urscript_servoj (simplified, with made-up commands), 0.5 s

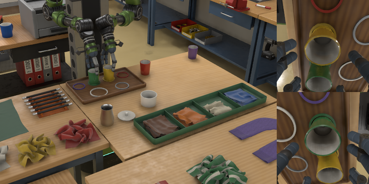R joints -8 -29 127 -6 -58 -165, 346 -186 95, 1 7 -100, -100 8 0, 79, tips 0 -49 145, 12 48 147, -12 48 146. L joints -57 -4 107 -31 -77 -122, 347 -94 94, 0 -7 -100, 100 0 0, 85, tips 0 52 145, 12 -50 147, -12 -50 146. Torso joints 711. Base. Camera 2008 -921 1003, -74 45 -50, 52 86 1
right: servoj([-0.1357, -0.5052, 2.2184, -0.1056, -1.0191, -2.8745])
right: rq_move(94)
right: set_thumb([0.000, -0.049, 0.145])
right: set_index([0.012, 0.048, 0.147])
right: set_middle([-0.012, 0.048, 0.146])
left: servoj([-0.9907, -0.0617, 1.8594, -0.5465, -1.3524, -2.1245])
left: rq_move(83)
left: set_thumb([0.000, 0.052, 0.145])
left: set_index([0.012, -0.050, 0.147])
left: set_middle([-0.012, -0.050, 0.146])
set_torso([0.711])
set_base([0.000, 0.000, 0.0000])

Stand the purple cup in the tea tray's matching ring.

right: servoj([0.0709, -0.4119, 2.3079, -0.0625, -1.2098, -2.9722])
right: rq_move(93)
right: set_index([0.012, 0.048, 0.146])
left: servoj([-0.8063, -0.1418, 2.0956, -0.4700, -1.4208, -2.3317])
left: rq_move(82)
left: set_index([0.012, -0.051, 0.147])
left: set_middle([-0.012, -0.051, 0.146])
